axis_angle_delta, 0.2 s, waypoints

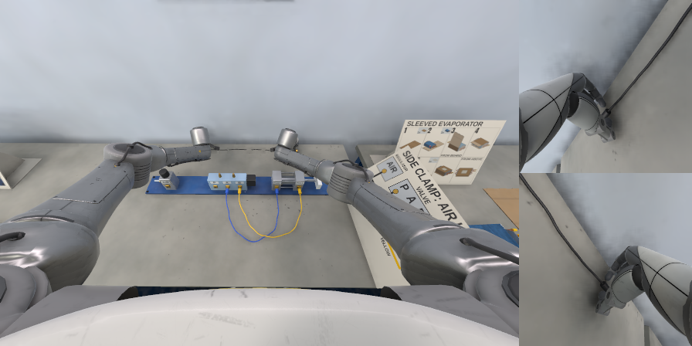R 809 -192 5, 0 -42 -91, 100 0 0, 14, tips 16 29 122, 18 71 123, 6 47 80, -11 43 71. L 823 328 5, 2 42 -91, -100 3 0, 14, tips 16 -29 122, 18 -72 123, 7 -47 80, -11 -44 71. Base. Head 0 53. Camera 131 1 713, 59 0 -80, 0 -100 0

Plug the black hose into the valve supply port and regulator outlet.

right position: -0.1 0.0 -0.2; rotation: 0.70 0.63 0.33 0.1; gripper: 1.4; thumb: 0.0 -0.1 -0.1; index: 0.0 0.1 0.1; middle: 0.0 0.1 0.0; ring: 0.0 0.0 0.0
left position: 0.0 -0.1 -0.2; rotation: -0.38 0.62 -0.69 0.1; gripper: 1.5; thumb: 0.0 -0.1 0.0; index: 0.0 0.0 0.0; middle: 0.0 0.0 0.0; ring: 0.0 0.0 0.0
base: 0.0 0.0 0.0
head: -0.2 0.0
